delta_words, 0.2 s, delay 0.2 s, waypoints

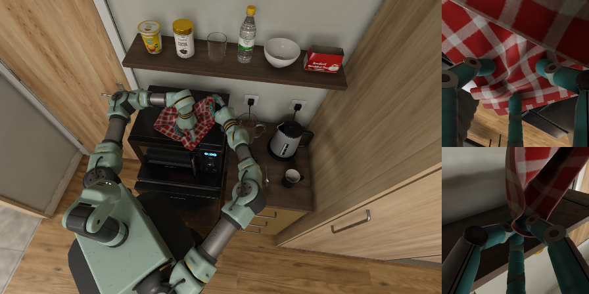R -4 750 706, -42 -3 90, -74 -56 -37, 0, tips 0 -3 146, 8 4 149, -5 5 148. L -130 906 615, 0 100 0, 45 0 89, 54, tips 0 35 146, 30 -17 147, -30 -18 146. Camera 1173, 3 86 51, 100 -3 0

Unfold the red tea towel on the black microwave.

R right 0 open 55t500530476i458476456m539475457 L away 1 tipaway 0 close 5t500496500i496502500m503502500
